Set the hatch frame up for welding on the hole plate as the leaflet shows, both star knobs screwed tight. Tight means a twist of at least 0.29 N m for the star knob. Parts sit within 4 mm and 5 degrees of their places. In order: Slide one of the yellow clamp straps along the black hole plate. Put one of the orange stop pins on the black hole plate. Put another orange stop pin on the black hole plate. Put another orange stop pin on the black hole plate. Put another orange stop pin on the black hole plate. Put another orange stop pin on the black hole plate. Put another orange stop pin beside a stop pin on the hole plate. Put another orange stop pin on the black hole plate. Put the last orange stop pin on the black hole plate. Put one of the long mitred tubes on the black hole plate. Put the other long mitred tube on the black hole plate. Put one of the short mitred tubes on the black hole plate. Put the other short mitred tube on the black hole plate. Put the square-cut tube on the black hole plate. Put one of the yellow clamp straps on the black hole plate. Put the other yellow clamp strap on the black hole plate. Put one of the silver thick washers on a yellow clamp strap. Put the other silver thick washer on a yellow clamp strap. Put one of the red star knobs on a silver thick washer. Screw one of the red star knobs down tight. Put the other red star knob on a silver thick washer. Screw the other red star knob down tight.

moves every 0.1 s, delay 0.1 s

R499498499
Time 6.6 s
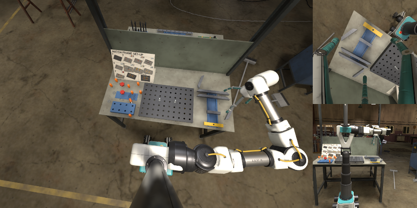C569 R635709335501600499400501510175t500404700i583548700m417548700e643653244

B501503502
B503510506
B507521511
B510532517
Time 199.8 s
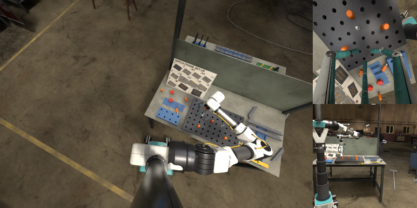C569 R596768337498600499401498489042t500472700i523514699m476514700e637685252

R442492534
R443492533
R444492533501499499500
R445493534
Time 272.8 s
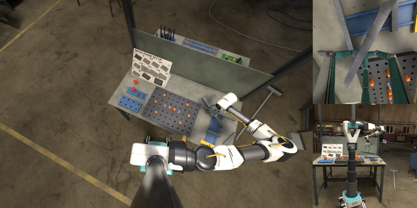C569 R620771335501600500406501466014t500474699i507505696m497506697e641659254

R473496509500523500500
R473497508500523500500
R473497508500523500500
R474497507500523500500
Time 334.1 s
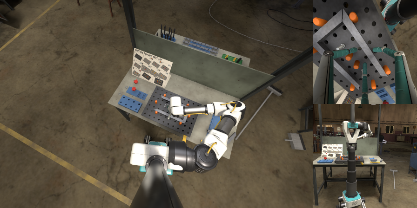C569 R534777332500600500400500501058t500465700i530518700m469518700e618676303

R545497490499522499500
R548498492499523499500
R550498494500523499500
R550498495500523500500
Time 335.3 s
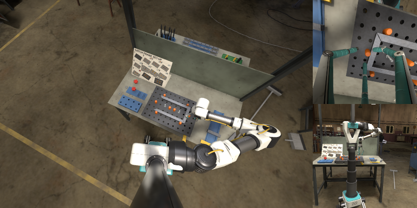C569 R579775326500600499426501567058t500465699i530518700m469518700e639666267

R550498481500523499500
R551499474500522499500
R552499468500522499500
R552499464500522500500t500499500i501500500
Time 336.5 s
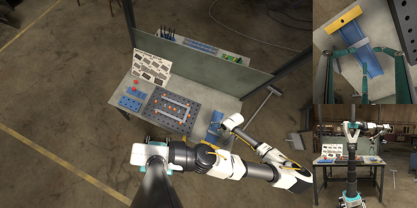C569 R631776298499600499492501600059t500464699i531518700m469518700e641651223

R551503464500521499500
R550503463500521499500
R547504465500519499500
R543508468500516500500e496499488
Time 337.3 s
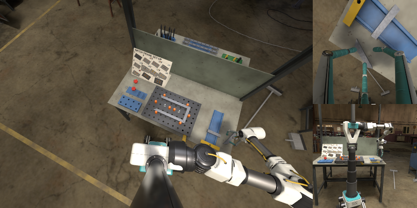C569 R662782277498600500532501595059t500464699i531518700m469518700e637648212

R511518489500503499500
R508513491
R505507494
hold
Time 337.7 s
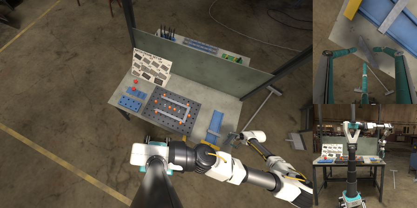C569 R665788273499600500535501594059t500464699i531518700m469518700e638649214

hold
hold
hold
R499504500
R499510499t500501500i498499499m502499499
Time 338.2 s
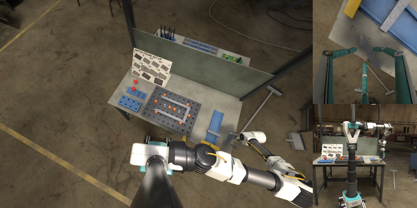C569 R666789272499600500535501594059t500464699i531518700m469518700e638649214

R500516500i499500500m501500500
R499519500t500502500i498499500m502499500
R500519500t500506499i493496499m507496499
R499518500t500502500i498499500m502499500
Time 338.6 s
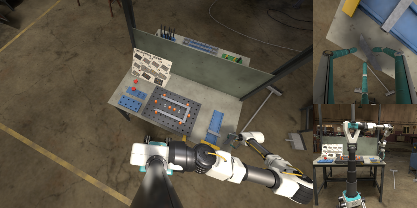C569 R667795272499600500535501594056t500466699i530517700m470517700e639651219

R499515500t500505500i494496499m506497499
R499511501t500499501i502501501m498501501
R498507500i502501500
hold
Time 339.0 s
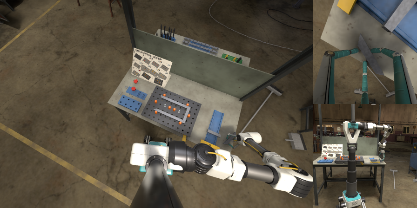C569 R667800273499600500535501594047t500469699i526515699m474515699e640653222

Rt500499500
Rt500503500i497499500m503498500
Rt500505500i496498500m505497500
Rt500505500
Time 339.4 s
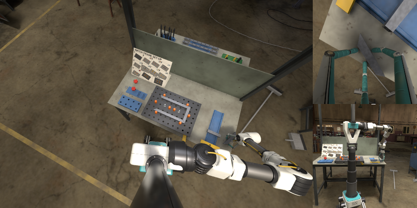C569 R667801273499600500535501594045t500471700i525515699m475514700e640653223

Rt500505500i496497500m505497500
Rt500505500i496497500m505497500
R499498500t500505500i501500500m505497500
Rt500505500i502501500m505497500
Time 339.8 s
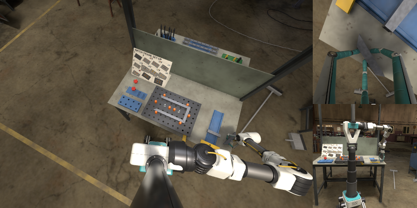C569 R667801273499600500535501594034t500477700i523513699m481511700e640653223

Rt500505500m505497500
Rt500506500m505497500
Rt500506500m505497500
Rt500506500m505497500
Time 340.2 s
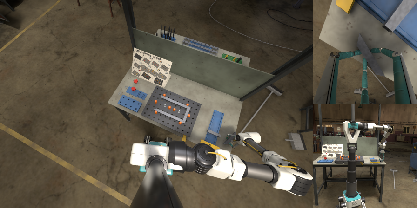C569 R667800273499600500535501594028t500483700i525514700m486508700e640653223

Rt500506500m505497500
Rt500506500m506497500
Rt500501500m506497500
Rm506497499
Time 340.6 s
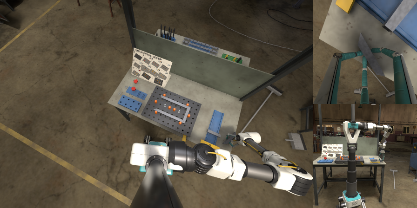C569 R667800273499600500535501594021t500489700i526515700m491504700e640653223

Rt500503499m503499499
Rt500517494i481489495m519490491
Rt500530486i464479485m535481479
Rt500536481i450472475m544477470
Rt500528486i460477482m535481478
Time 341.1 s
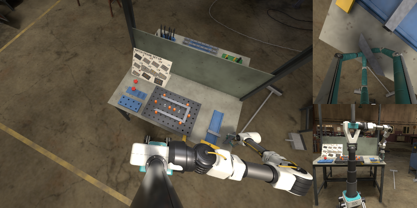C569 R667800273499600500535501594013t500495698i525515699m496501698e640653223

Rt500523490i466479486m530484483
Rt500522490
hold
R498497499
R498495499
R498493499
R498491499
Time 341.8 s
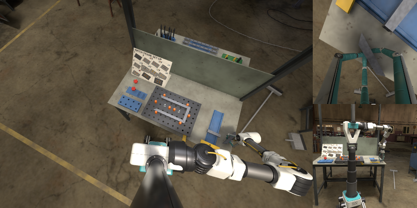C569 R667800273499600500535501594013t500495697i525515699m496501698e640653222

R498490499
R498490499
R498489499t500524489i463478485m533482481
R498490499t500528487i459475481m537480477
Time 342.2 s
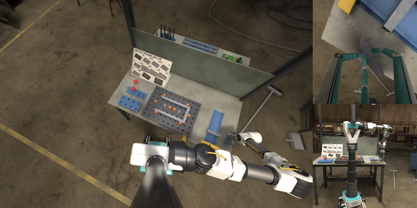C569 R667798272499600500535501594013t500495697i525515699m496501698e640652220

Rt500531484i455473478m540478473
Rt500532483i453472476m542477471
hold
hold
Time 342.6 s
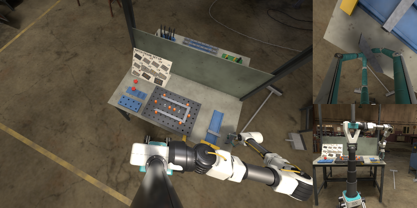C569 R667796272499600500535501594012t500496697i525515699m496501698e639651219

R497495499502501498500
R496491499504501496500
R494488498506500495500e495495481
R493486498507500495500
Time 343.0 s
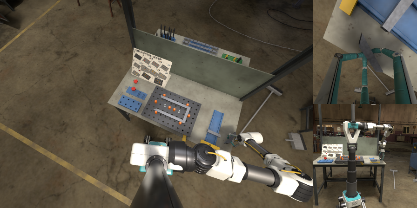C569 R666795272501600502536498593012t500496696i525516699m496501698e638650216

R493486499508500494500
R493487498508500494500
R493488499507500495500
R493490498506500496500
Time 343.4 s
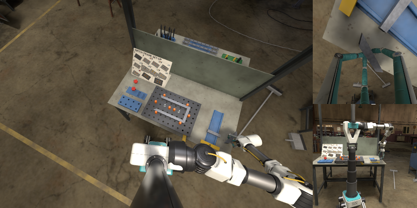C569 R666791273507599509536489593012t500496696i525516699m496501698e636649210

hold
R496496499
hold
hold
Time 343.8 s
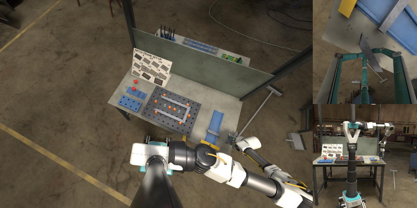C569 R665789273510598514535483592012t500496696i525516699m496501698e635648206

hold
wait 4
R496491502
R493484504
R490474507
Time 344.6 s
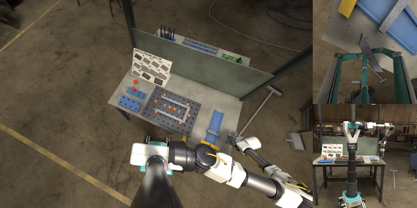C569 R664788273510598514535483592012t500496696i525516699m496501698e634647204

R488468508t500531484
R484462513501499500500e493491487
R479459517
R469465524501497500500
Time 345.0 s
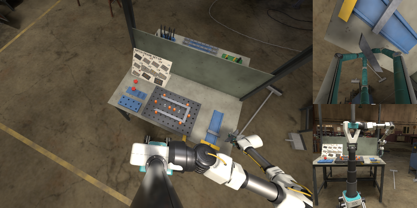C569 R661780276511598514535483592012t500496696i525516699m496501698e632644201

R459474529500496499500
R452484534500495499500i453471476e506508510
R448490538501495499500
R446494538501494499500
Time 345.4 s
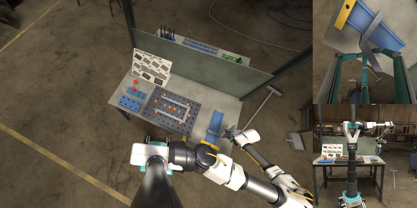C569 R650771285511598515531482593012t500497696i525516699m496501698e632644200

R446495538502494499500
R446496537502494500500
R446496537502494500500
R445495537501494500500
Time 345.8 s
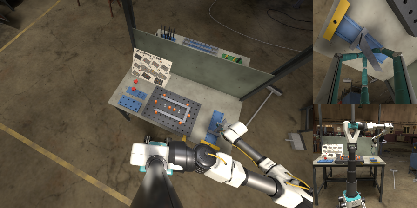C569 R633769297511598517525481595012t500497696i525516699m496501698e636648209

R444494537501493500500
R444494538501493500500
R444494538502494499500
R443493536502494499500
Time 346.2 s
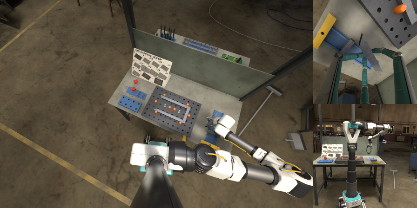C569 R616768309509598519518480596012t500497696i525516699m496501698e641653223

R442493534502494499500
R441494530501494500500e501516557
R440497526501494500500
R440498523501494499500
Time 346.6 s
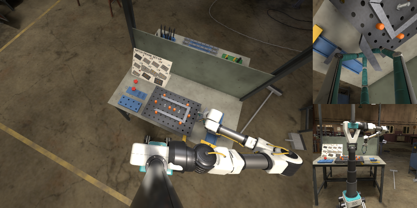C569 R595767322509597521511478597012t500497696i525516699m496501698e642661247

R439499522501494499500
R438501522501495499500
R437502524501495500500
R435501524502495500500
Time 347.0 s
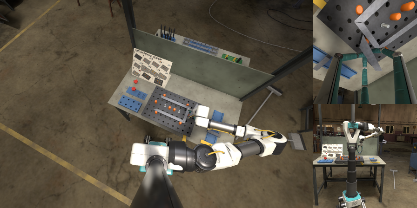C569 R576767330509597522504478597012t500497696i525516699m496501698e638667269

R434499523502495500500e471517564
R434497523502495500500
R435496524501494500500
R435497524501494499500
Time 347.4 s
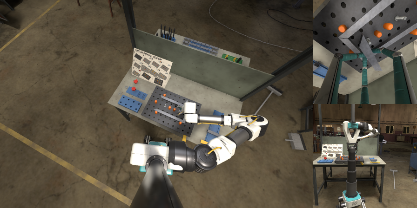C569 R557767337508597524499476597011t500497696i525516699m496501698e630671285

R435498522501494499500
R436499521501495500500e454511549
R439500520502495500500
R444501520502495500500
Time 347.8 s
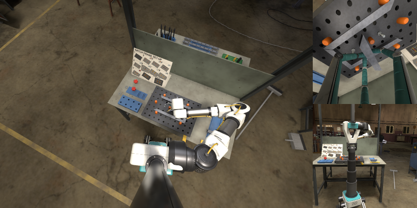C569 R537767345507597525493476597011t500497696i525516699m496501698e616676304

R449503518
R453506517501497500500e461508527
R456509515
R460510512501498500500
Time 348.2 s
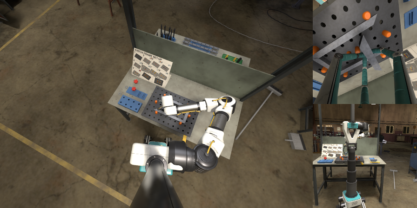C569 R519769352506596526488475596011t500497696i525516699m496501698e599680318

R464511510
R471510507
R476509506
R482508504
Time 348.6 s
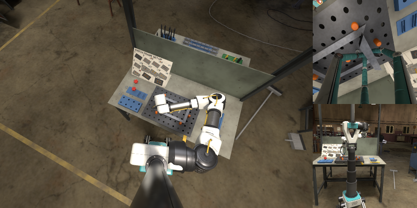C569 R508773356506596526487475596011t500497696i525516699m496501698e589684322

R486506503
R491503501
R495501500
hold
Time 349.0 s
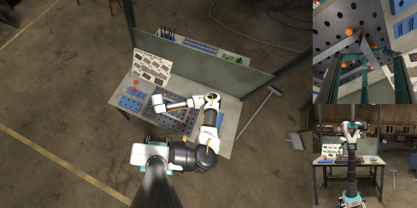C569 R504776357506596527487474596011t500497696i525516699m496501698e586686323

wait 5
R499499498
hold
hold
R500504499502500498500e497500501
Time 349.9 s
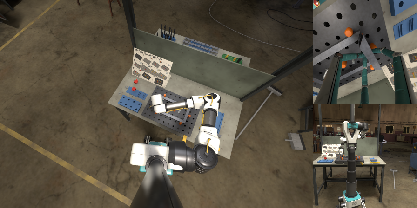C569 R504776357506596527487474596011t500497696i525516699m496501698e586686323

R500509499505500496500
R500514498506500496500
R499516497505500496500
R499514497
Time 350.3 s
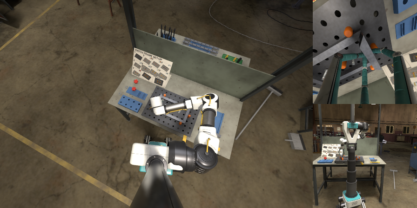C569 R504779357509595531486471595011t500497696i525516699m496501698e584687323

R500511498
R499507499
R499503499
hold
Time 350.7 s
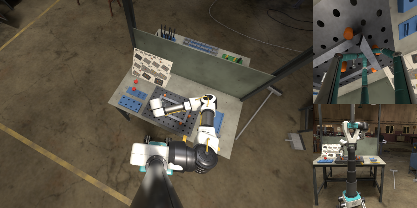C569 R505783357511594532486470594011t500497696i525516699m496501698e583690323

hold
R498498501
R497498502
R497498502500500501500
R497499502
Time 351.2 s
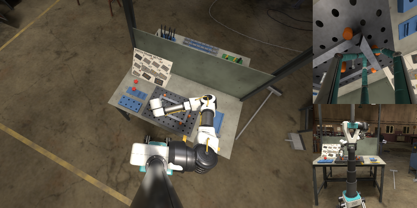C569 R504784357511594532486470594011t500497696i525516699m496501698e582691323

hold
hold
hold
hold
hold
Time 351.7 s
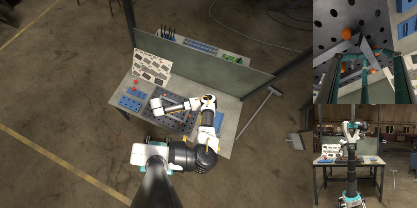C569 R504784358510594532486470594011t500497696i525516699m496501698e582691323

R499499499
R499500499
R499501499
R499502499
R499503499
R499504499
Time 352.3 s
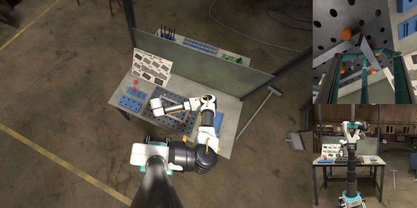C569 R504785358510594532486470594011t500497696i525516699m496501698e582691323

R499505499
R499505499
R499505499e499499500
R499505499
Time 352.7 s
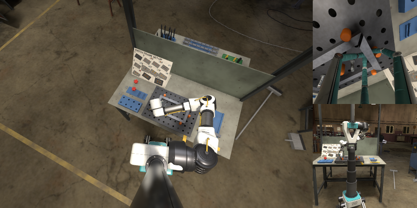C569 R504787358510594532486470594011t500497696i525516699m496501698e582692322

R499505500
R499505499
R499505499
R499505499
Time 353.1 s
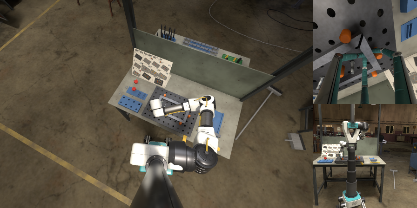C569 R504789358510594532486470594011t500497696i525516699m496501698e581693322

R499504499
hold
R499501500500500500500
hold
